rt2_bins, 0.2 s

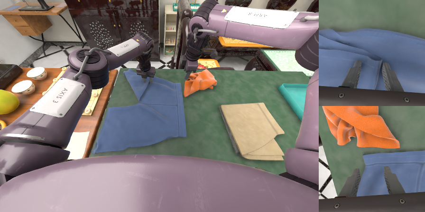R 610 -132 911, 20 0 -98, -98 0 -20, 44. L 669 104 782, 10 -2 -100, -22 -98 0, 40. Base. Head 2 58. Camera 127 2 1321, 53 2 -85, 4 -100 0

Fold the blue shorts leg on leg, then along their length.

0 128 128 128 128 128 128 152 128 128 127 128 128 128 182 128 128 128 128 128
